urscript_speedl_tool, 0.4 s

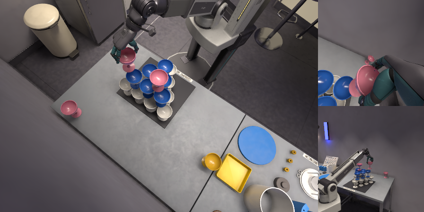R -119 633 478, 0 100 -2, -84 -1 -55, 82, tips 14 -1 122, 24 98 121, 6 95 123, -8 28 64, -17 31 57. Base. Camera 981, 5 94 34, 100 -5 0

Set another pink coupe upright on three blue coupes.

speedl(in_tool([0.113, -0.202, -0.036, -0.01, 0.01, 0.00]), a=5)
rq_move(71)
set_thumb([0.000, 0.000, 0.000])
set_index([0.000, 0.000, 0.000])
set_middle([0.000, 0.000, 0.000])
set_ring([0.000, 0.000, 0.000])
set_little([0.000, 0.000, 0.000])
set_base([0.000, 0.000, 0.000])
